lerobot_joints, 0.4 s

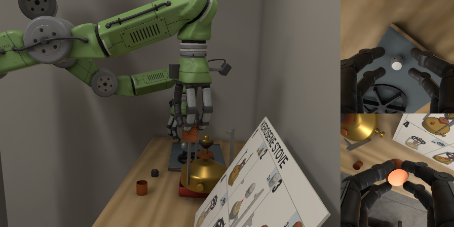R joints -6 20 73 18 124 143 -165, 603 -141 247, 0 0 -100, 42 -91 0, 10, tips 19 -11 145, 18 14 145, -18 17 146, -18 -17 146. L joints 23 23 16 62 135 127 -31, 552 393 52, 0 0 -100, 80 60 0, 37, tips 19 26 146, 18 -26 147, -18 -27 147, -18 27 146. Torso joints 804. Base. Camera 622 -833 427, -9 97 -22, 99 10 2
{"right_j1.pos": -6.1, "right_j2.pos": 19.9, "right_j3.pos": 73.0, "right_j4.pos": 17.6, "right_j5.pos": 123.8, "right_j6.pos": 142.8, "right_j7.pos": -164.6, "right_grip.pos": 8, "right_thumb_x.pos": 19.3, "right_thumb_y.pos": -11.3, "right_thumb_z.pos": 144.9, "right_index_x.pos": 18.4, "right_index_y.pos": 14.3, "right_index_z.pos": 145.5, "right_middle_x.pos": -18.4, "right_middle_y.pos": 16.5, "right_middle_z.pos": 146.0, "right_ring_x.pos": -18.4, "right_ring_y.pos": -17.2, "right_ring_z.pos": 145.5, "left_j1.pos": 22.5, "left_j2.pos": 23.3, "left_j3.pos": 16.5, "left_j4.pos": 61.7, "left_j5.pos": 135.2, "left_j6.pos": 126.7, "left_j7.pos": -30.5, "left_grip.pos": 29, "left_thumb_x.pos": 18.6, "left_thumb_y.pos": 26.5, "left_thumb_z.pos": 146.5, "left_index_x.pos": 18.4, "left_index_y.pos": -26.0, "left_index_z.pos": 146.6, "left_middle_x.pos": -18.4, "left_middle_y.pos": -26.6, "left_middle_z.pos": 146.7, "left_ring_x.pos": -18.4, "left_ring_y.pos": 26.6, "left_ring_z.pos": 146.5, "t1.pos": 804.2, "forward.pos": 0.0, "left.pos": 0.0, "turn_left.pos": 0.0}

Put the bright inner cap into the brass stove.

{"right_j1.pos": -6.1, "right_j2.pos": 19.9, "right_j3.pos": 73.1, "right_j4.pos": 17.5, "right_j5.pos": 123.8, "right_j6.pos": 142.9, "right_j7.pos": -164.7, "right_grip.pos": 0, "right_thumb_x.pos": 17.1, "right_thumb_y.pos": 3.7, "right_thumb_z.pos": 138.4, "right_index_x.pos": 24.4, "right_index_y.pos": -19.7, "right_index_z.pos": 125.5, "right_middle_x.pos": -14.4, "right_middle_y.pos": -23.5, "right_middle_z.pos": 118.0, "right_ring_x.pos": -12.4, "right_ring_y.pos": 20.8, "right_ring_z.pos": 121.5, "left_j1.pos": 22.6, "left_j2.pos": 24.1, "left_j3.pos": 13.5, "left_j4.pos": 60.5, "left_j5.pos": 138.6, "left_j6.pos": 121.0, "left_j7.pos": -27.1, "left_grip.pos": 29, "left_thumb_x.pos": 18.5, "left_thumb_y.pos": 25.9, "left_thumb_z.pos": 145.9, "left_index_x.pos": 18.4, "left_index_y.pos": -25.3, "left_index_z.pos": 146.4, "left_middle_x.pos": -18.4, "left_middle_y.pos": -27.5, "left_middle_z.pos": 146.9, "left_ring_x.pos": -18.4, "left_ring_y.pos": 27.4, "left_ring_z.pos": 146.8, "t1.pos": 804.3, "forward.pos": 0.0, "left.pos": 0.0, "turn_left.pos": 0.0}
